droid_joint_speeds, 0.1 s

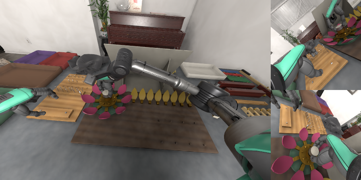R joints 75 34 -62 115 52 -81 40, 499 -1 100, -2 3 -100, 86 52 0, 32, tips 15 24 125, 24 71 126, 6 70 125, -10 43 56, -22 42 51. L joints 103 94 -103 127 97 -19 -16, 491 239 96, 33 -26 -91, -71 57 -42, 58, tips 15 -10 124, 24 -84 125, 6 -83 126, -10 -41 66, -21 -39 60. Torso joints 182. Base. Camera 173 -26 429, 66 -25 -70, -29 -95 6

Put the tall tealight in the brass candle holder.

[-0.02, 0.01, -0.01, 0.00, -0.02, 0.02, 0.00, 0.83, 0.000, 0.000, 0.000, 0.000, 0.000, 0.000, 0.000, 0.000, 0.000, 0.000, 0.000, 0.000, 0.000, 0.000, 0.000, 0.00, 0.00, 0.00, 0.00, 0.01, 0.00, -0.01, 0.39, 0.000, 0.000, 0.000, 0.000, 0.000, 0.000, 0.000, 0.000, 0.000, 0.000, 0.000, 0.000, 0.000, 0.000, 0.000, 0.000, 0.000, 0.000, 0.00]
